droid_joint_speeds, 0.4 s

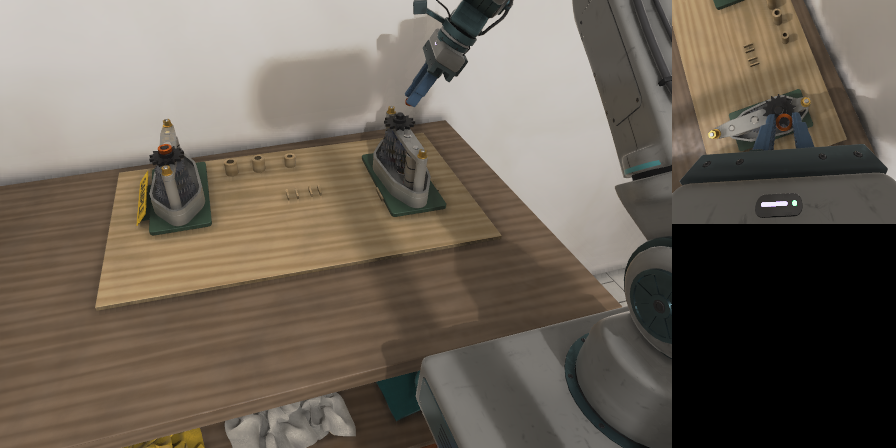R joints 0 45 -14 77 46 63 74, 699 16 185, 15 48 -87, 96 -29 0, 23. Torso joints 556. Base. Camera -132 403 613, 74 -20 -64, -27 -96 -1

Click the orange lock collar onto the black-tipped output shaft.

[-0.06, -0.01, 0.03, 0.08, 0.02, -0.10, 0.01, 1.00, 0.000, 0.000, 0.000, 0.000]
